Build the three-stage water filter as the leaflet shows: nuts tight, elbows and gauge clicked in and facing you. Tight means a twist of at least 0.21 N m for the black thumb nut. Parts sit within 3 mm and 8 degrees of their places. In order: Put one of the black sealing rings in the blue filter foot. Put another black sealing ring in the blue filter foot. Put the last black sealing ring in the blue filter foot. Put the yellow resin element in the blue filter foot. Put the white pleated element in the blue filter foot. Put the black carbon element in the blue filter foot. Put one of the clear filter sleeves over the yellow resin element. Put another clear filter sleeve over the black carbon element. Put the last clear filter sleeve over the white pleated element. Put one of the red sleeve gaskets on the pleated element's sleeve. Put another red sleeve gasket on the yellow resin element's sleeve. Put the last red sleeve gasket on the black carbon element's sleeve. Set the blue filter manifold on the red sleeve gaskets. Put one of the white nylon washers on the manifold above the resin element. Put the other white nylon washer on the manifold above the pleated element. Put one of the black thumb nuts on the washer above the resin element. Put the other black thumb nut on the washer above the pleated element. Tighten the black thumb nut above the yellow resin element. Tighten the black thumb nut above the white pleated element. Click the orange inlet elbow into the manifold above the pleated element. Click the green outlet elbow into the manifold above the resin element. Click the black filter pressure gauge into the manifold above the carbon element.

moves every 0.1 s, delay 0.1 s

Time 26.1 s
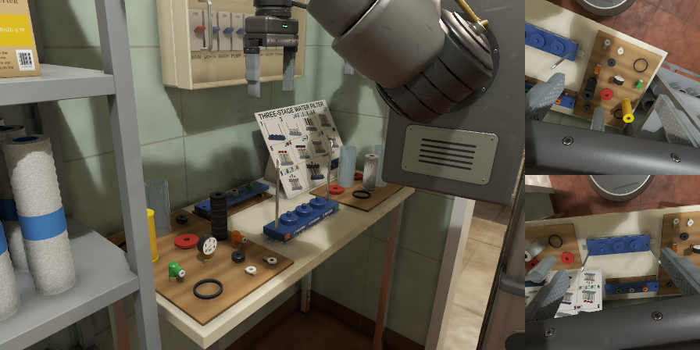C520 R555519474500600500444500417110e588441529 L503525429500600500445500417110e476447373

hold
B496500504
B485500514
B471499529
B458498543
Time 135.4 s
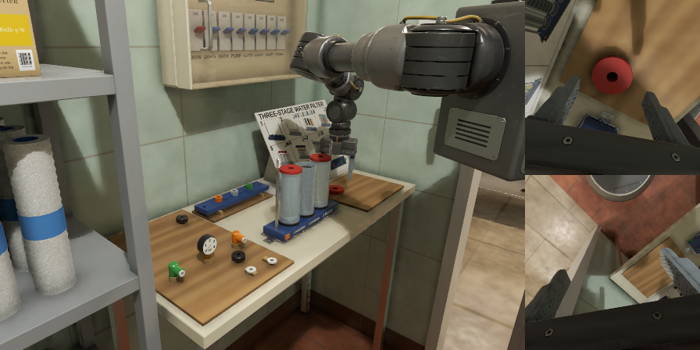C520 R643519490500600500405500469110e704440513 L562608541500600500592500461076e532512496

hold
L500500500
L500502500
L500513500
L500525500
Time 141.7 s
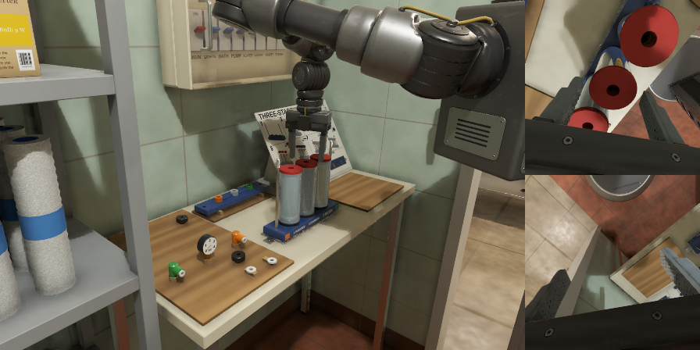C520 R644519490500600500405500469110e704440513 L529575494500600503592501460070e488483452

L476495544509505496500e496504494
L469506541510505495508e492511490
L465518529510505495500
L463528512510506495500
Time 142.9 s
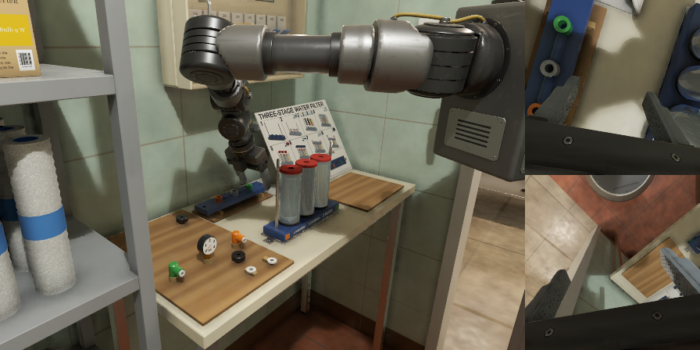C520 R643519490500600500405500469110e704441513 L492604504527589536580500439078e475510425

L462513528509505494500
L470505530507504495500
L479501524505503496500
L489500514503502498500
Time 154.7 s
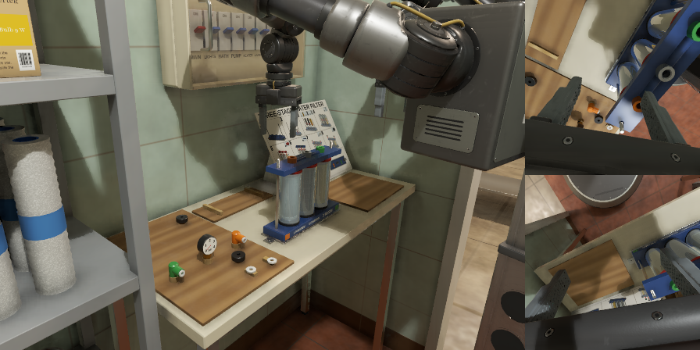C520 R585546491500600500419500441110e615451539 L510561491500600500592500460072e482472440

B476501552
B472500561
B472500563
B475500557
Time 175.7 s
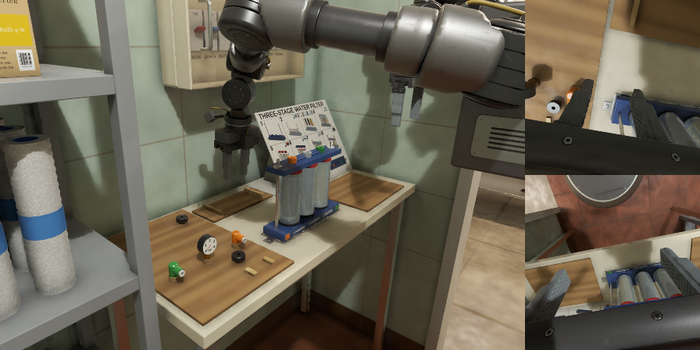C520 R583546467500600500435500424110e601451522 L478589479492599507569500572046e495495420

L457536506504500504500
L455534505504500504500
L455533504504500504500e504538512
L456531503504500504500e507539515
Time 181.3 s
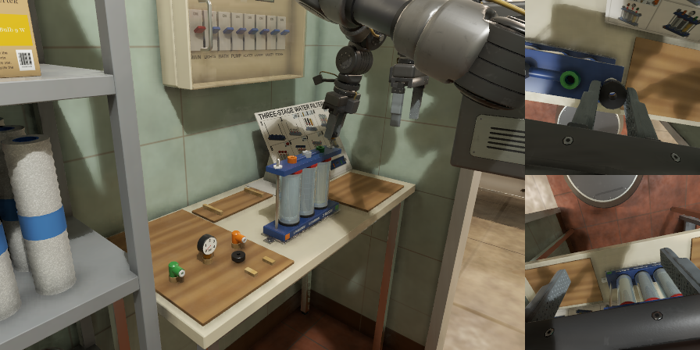C520 R583546467500600500435500424110e601451522 L550567514482597517569500573029e530477456

L499500500501500501500
L498502501504500504500
L498504501505500505500
L500505501
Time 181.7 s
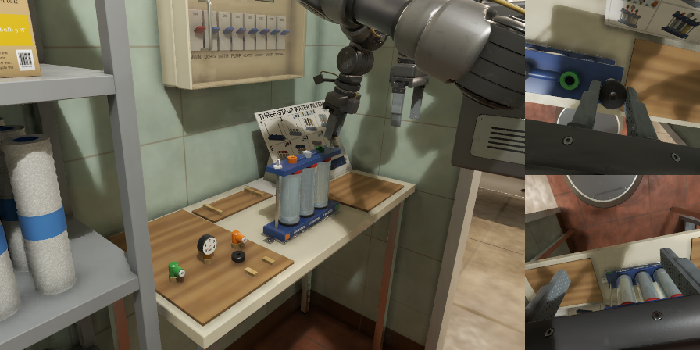C520 R583546467500600500435500424110e601451522 L549567514479596520569500572029e530477456

L500506500
L500506500
L499507500500500501500
L499507500
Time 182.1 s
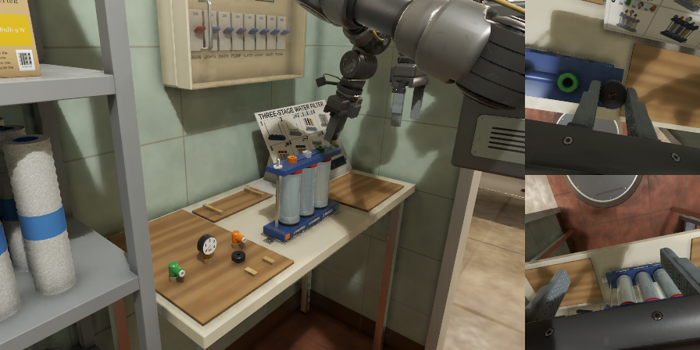C520 R583546467500600500435500424110e601451522 L549570514478595521569500572029e530479457

L500506500
L500505500
hold
hold
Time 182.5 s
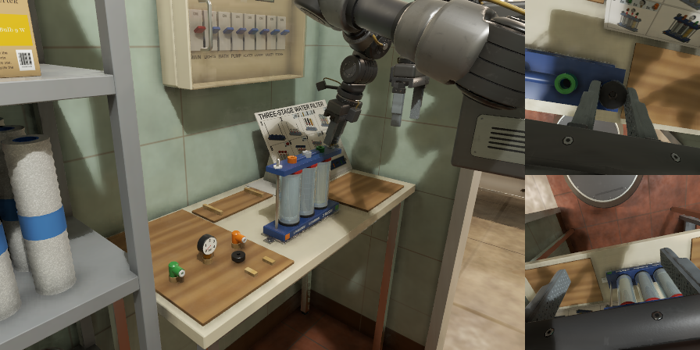C520 R583546467500600500435500424110e601451522 L549572514477595521569500573030e530480458

hold
L500501501500500500515
L500501501500500500511
hold
hold
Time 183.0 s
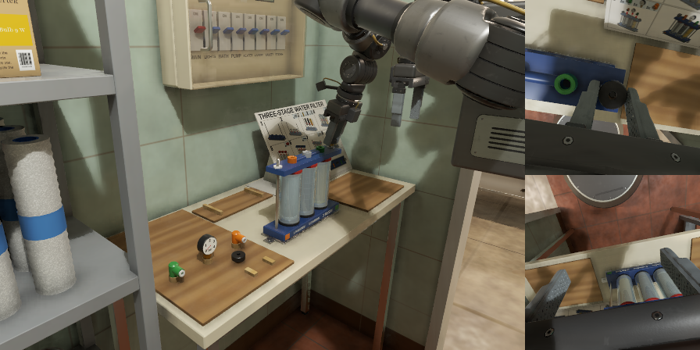C520 R583546467500600500435500424110e601451522 L549572514477595521569500573040e530480458

L500498499
L502489497
L503480494500499499500
L495478489499494499500e501476490
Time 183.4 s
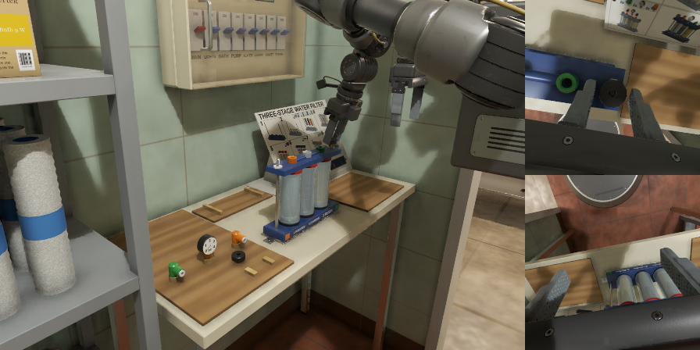C520 R583546467500600500435500424110e601451522 L550568513477595521569500573040e530477456

L482481484499488498500e497474485
L470486480498484498500
L463490477498482497500
L458494475498481497500e481489477
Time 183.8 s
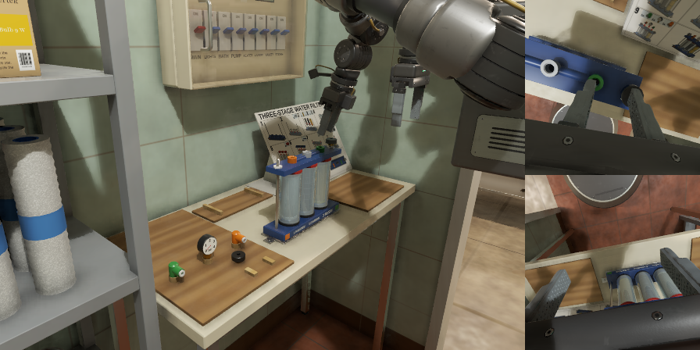C520 R584546467500600500435500424110e601451522 L540562506476596515553500585040e526470449

L457496475498481497505e482489476
L458497475498481497500e480495477
L459499475499480497500e477502476
L459502475499481497500e477504476
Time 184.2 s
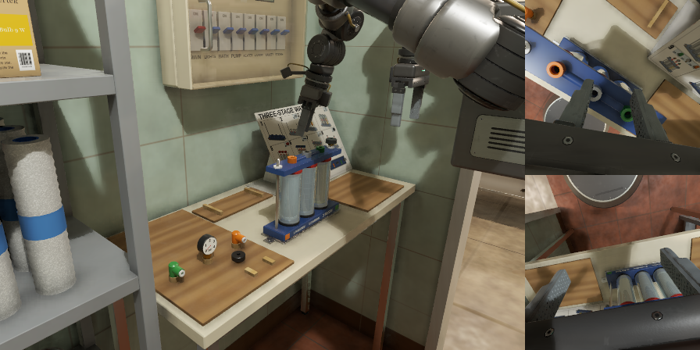C520 R583546467500600500435500424110e601451522 L522560496478597506528500596045e517468440

R498501502 L459505474499481496500
R491503511500503500500 L461507474499481496500
R484508522500506500460 L463511473500481497500
R476511535500509500460 L466516472500480497500
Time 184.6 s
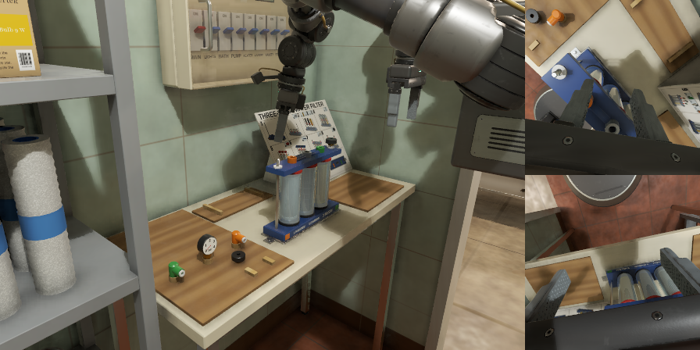C520 R580548471500600500433500426108e601453525 L506563485482598500501500600045e508471430

R470514542500510500460 L470521470500480497500
R467514545500511500460 L475525469500481497500
R467515545500511500467 L480528467501482497500e481518474
R468515545501512501500 L484530466501481497500
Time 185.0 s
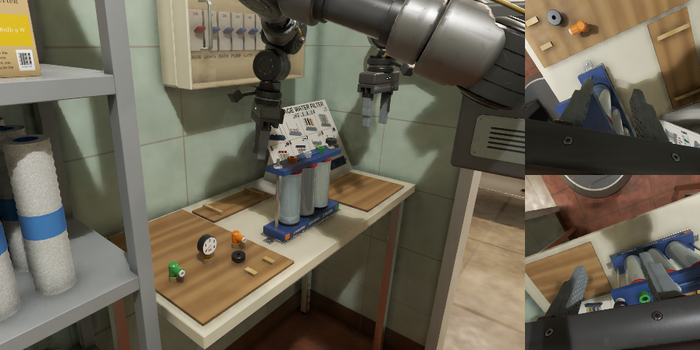C520 R568553489501600499422500437050e602461535 L495573473488599496474500596045e499479420

R468515545501512501500 L487531466501481497500
R468514545501511501500e500513510 L490532466502481497500
R469513542500510500500 L491531466502481497500
R474511534500509501500 L493532465502481497500
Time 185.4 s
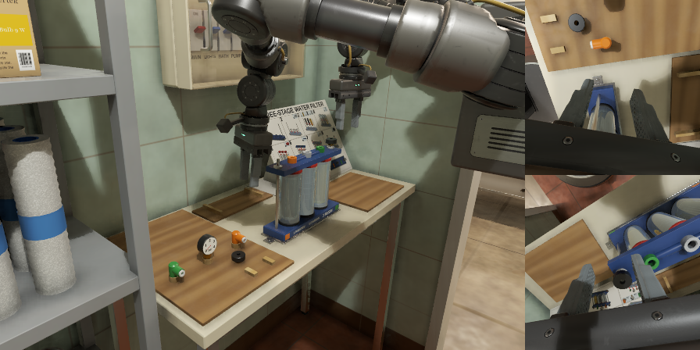C520 R555559507501600499413500450046e602467540 L490586459493600496448500586045e492489408

R481508525501507501500 L494532465502481497500
R490504513 L494532466502481497500
R497500504 L494531467502481498500
L495529469502482498500e495519471
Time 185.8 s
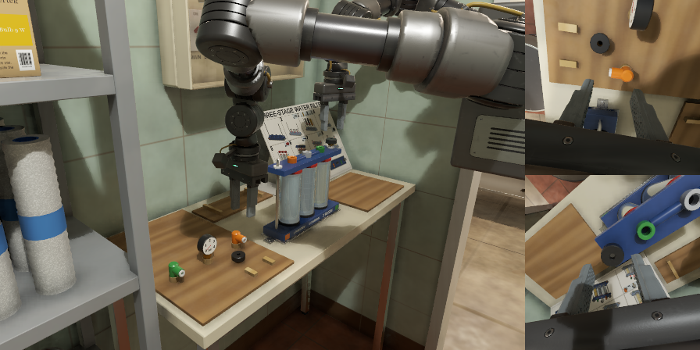C520 R550562514500600500411500455046e601470541 L488599445498600497427500569045e488499394

L496526473503485498500
L497518482502490499500
R500500500 L499510489501494500500
L500504495
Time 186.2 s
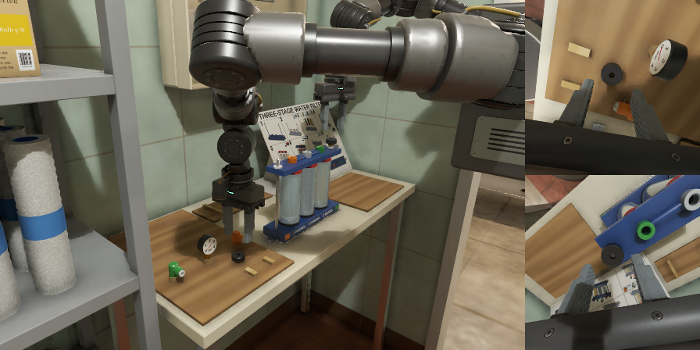C520 R550562514500600500411500455046e602470541 L486608437500600500417500556045e487504386

L500501498500499500500
hold
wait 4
R500500499
hold
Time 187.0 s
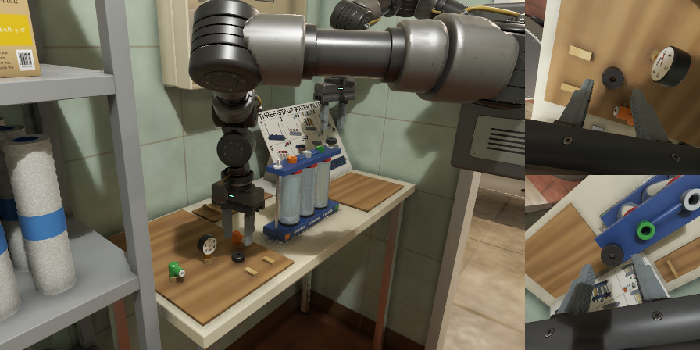C520 R550562514500600500411500455046e601470541 L486608436500600500417500555045e487504385

hold
hold
R500511500 L500510500
R501522500 L500520500
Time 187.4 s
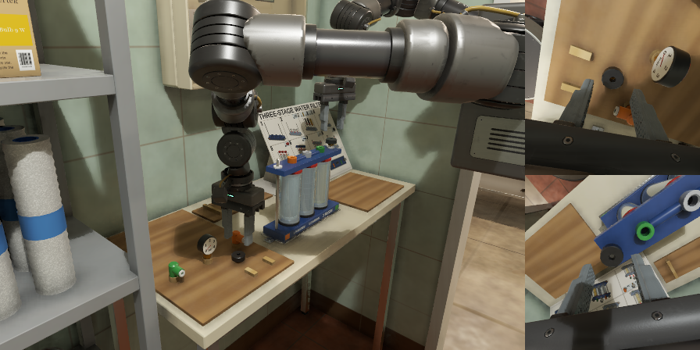C520 R550563513500600500411500455046e601471541 L486609436500600500417500555045e487505386

R501526500 L501524500
R500522501 L500521501
R500513500 L501518500e500518502
L500515500e501517498
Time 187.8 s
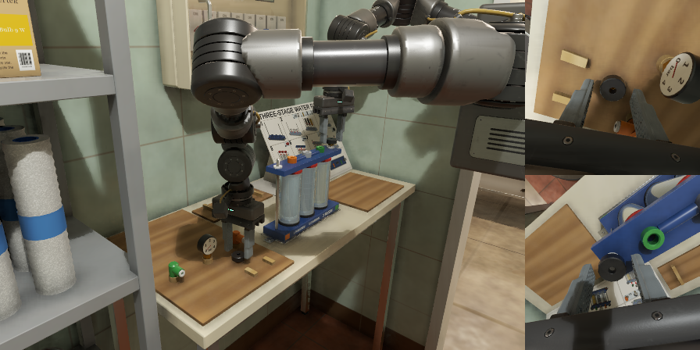C520 R550572514500600500411500455046e599477542 L486618436500600500417500555045e487512387

L501509500
hold
hold
R500500501500500500475 L500499500500500500475
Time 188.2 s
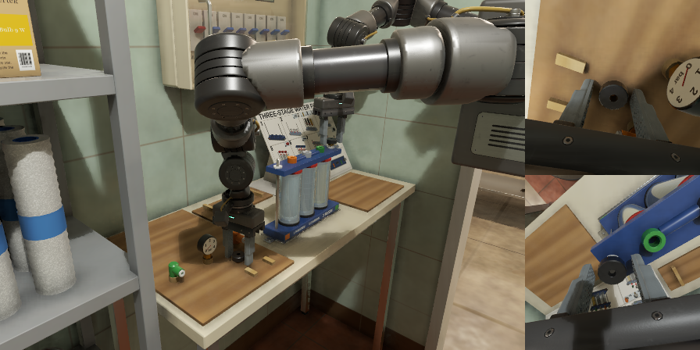C520 R550572513500600500411500455046e598476542 L486621436500600500417500555045e487515387

hold
hold
L500500500
hold
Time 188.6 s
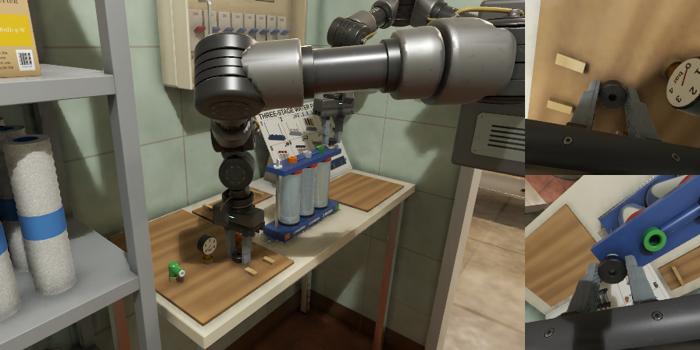C520 R550572514500600500411500455031e598476542 L486620436500600500417500555031e487515387

hold
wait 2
L500489500500499500500
L500476502500496500500
L498464509500490500500
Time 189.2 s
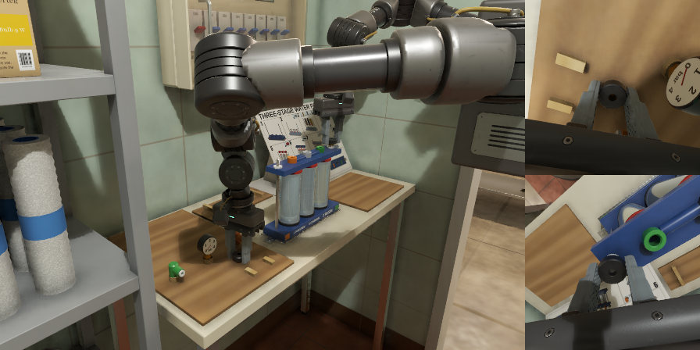C520 R550572514500600500411500455031e598476542 L486618436500600500416500554031e487512386

L497459516500485500500
L496458524500481500500
L496460529500480500500e502476521
L498460530500480500500
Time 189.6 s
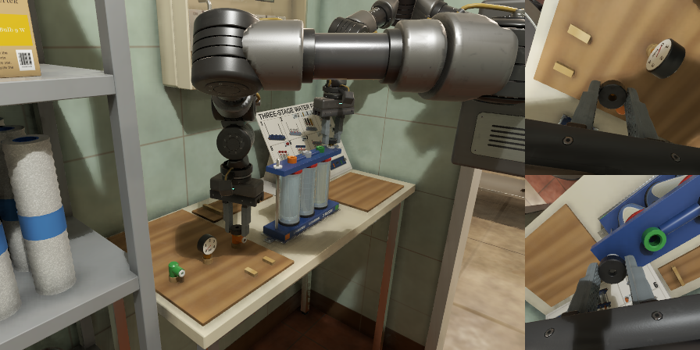C520 R550572514500600500411500455031e598476542 L485602444499600500406499535031e487503391

L501458528499481500500
L506456524500481499500e506470519
L509455521500481499500e509461518
L514455518500480500500e511459516
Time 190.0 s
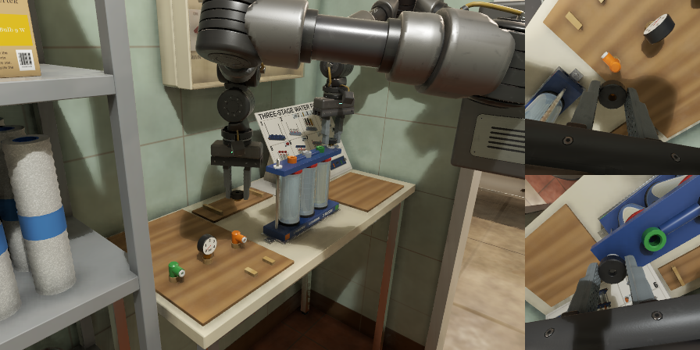C520 R550572514500600500411500455031e599476542 L486584454500600500400500508031e490491398

L519457517500480500500e512462514
L526461517500480500500e513465515
L532468518500481500500e512474516
L538479519500481499500e512480520
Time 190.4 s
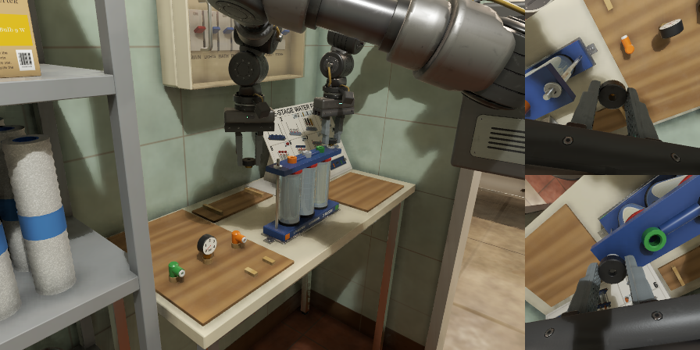C520 R550572514500600500411500455031e599476542 L495567462499600500402499479031e495477404

L539490518500482499500e512485522
L530503513500485499500e508494519
L518511507500490499500e502505512
L507511502
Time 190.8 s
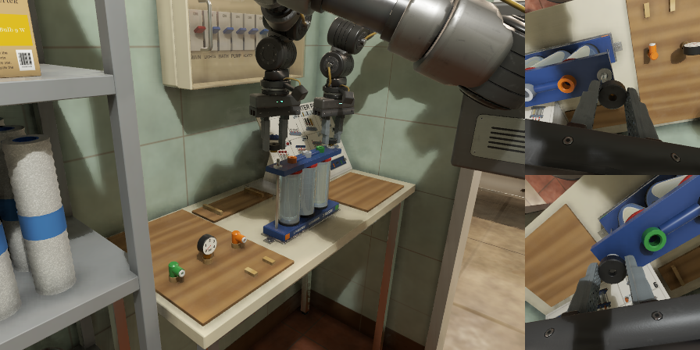C520 R550572514500600500411500455031e598476542 L508565468500600500409500458031e498474412

L501504501500499500500
hold
hold
hold
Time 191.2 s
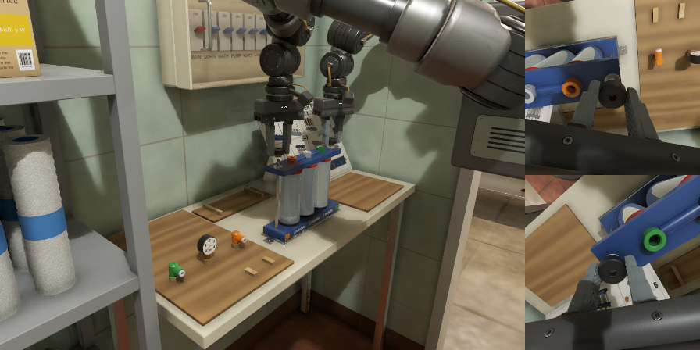C520 R550572514500600500411500455031e599476542 L509567468500600500410500455031e498475412

L500501500
L500503500
L500505500
L500506500
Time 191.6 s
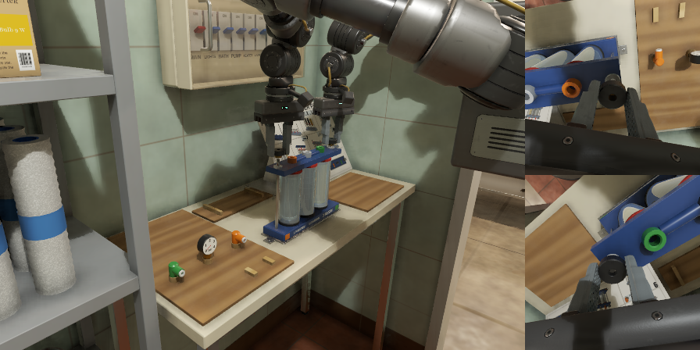C520 R550572514500600500411500455031e599476542 L509568468500600500410500456031e498476413

L500506500
L500506500
L500506500
L500506500
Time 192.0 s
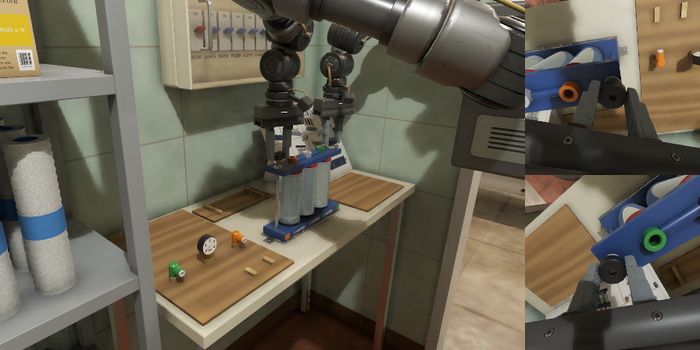C520 R550572514500600500411500455031e599476542 L509570468500600500410500456031e497477413

L500506500
L500504500
L500502500
hold
hold
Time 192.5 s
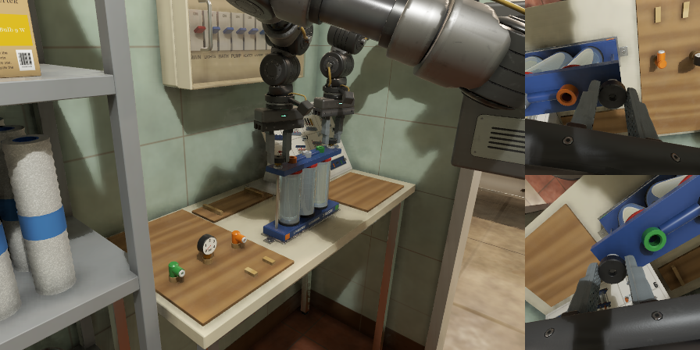C520 R550572514500600500411500455031e599476542 L509572468500600500410500456031e497478413

R500500499500522500500 L500501500500522500500
R500500499499545500500 L500501500500544500500e503494502
R500500499499557500500 L500502500500556500500
R500500499499557500500 L500502500500557500500
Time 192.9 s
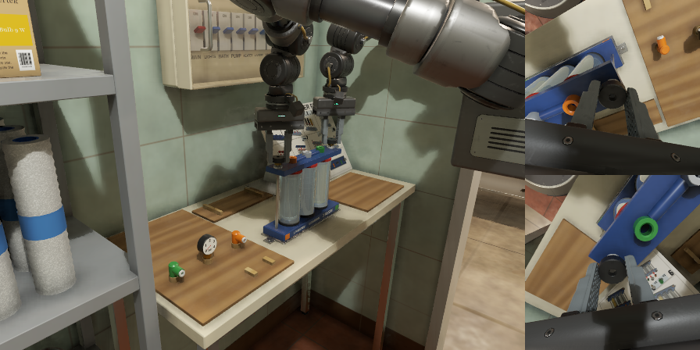C520 R550572514500600500400500502031e599479543 L509572468500600500400500502031e498476414

R500500499500558500500e500507503 L500502500500557500500e505492504
R500500499500557500500e500500500 L500502500500556499500
R500500499499557500500 L500502500500556499500
R500500499500557500500e501498500 L500502500500556500500
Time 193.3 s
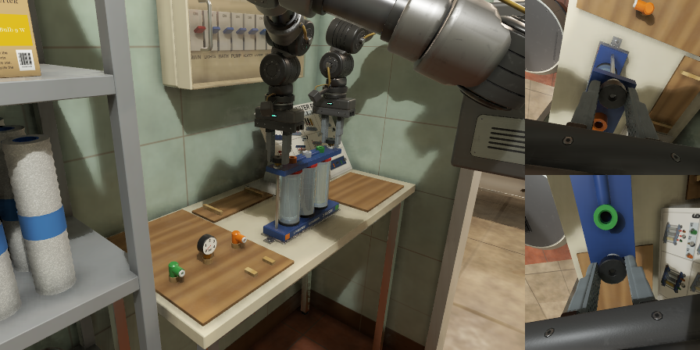C520 R550572514500600500432500573031e598481544 L509572468500600500431500572031e499473415

R500500499500558500500e501497500 L500502500500557500500
R500500499500557500500 L500502500500557500500e501499502
R500500499500557500500e500500500 L500502500500557500500
R500500499500558501500e501499500 L500502500500557499500
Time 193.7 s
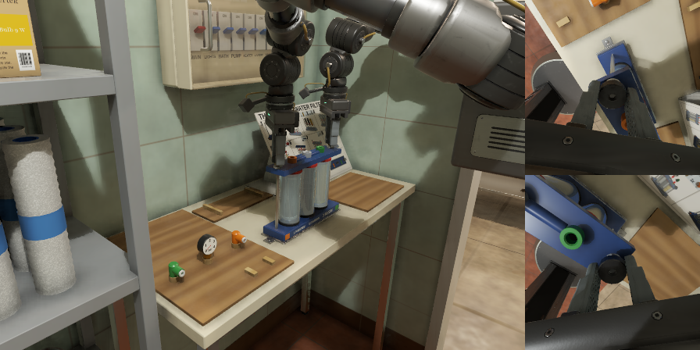C520 R550572514500600500506500600031e598481544 L509572468500600500503500600031e500471415

R500500499500557500500e501500501 L500502500500557500500e500502502
R500500499500557500500e500499500 L500502500500557500500e498505500
R500500499499556500500 L500502500500556500500
R500500499499557500500e501499500 L500502500500557500500e499502501
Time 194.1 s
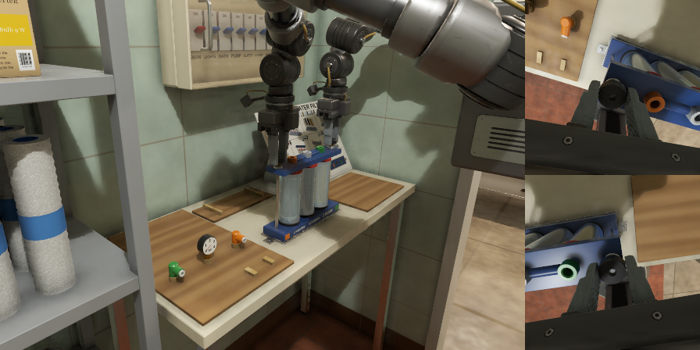C520 R550572514500600500576500565031e599481544 L509572468500600500573500568031e500471415

R500500499499557500500e500497499 L500502500499556500500e498504500
R500500499500557500500 L500502500500556500500
R500500499500557500500e501500501 L500502500500557499500
R500500499499557500500e501500501 L500502500500557500500e500502501
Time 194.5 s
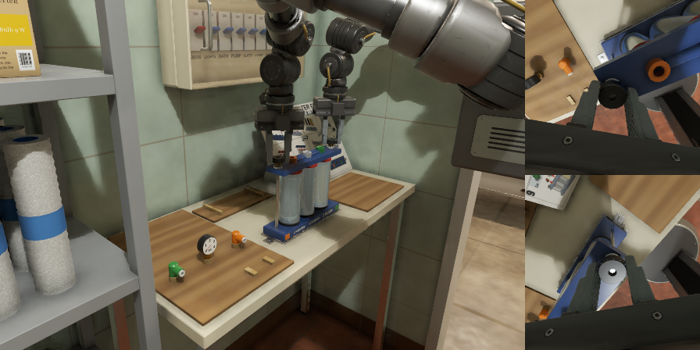C520 R550572514500600500600500491031e598481544 L509572468500600500600500497031e501471415

R500500499499557500500e501502502 L500502500500557500500
R500500499500557500500e501499501 L500502500500556499500
R500500499500556501500 L500502500500556500500e499503501
R500500499500557501500e501499501 L500502500500557500500
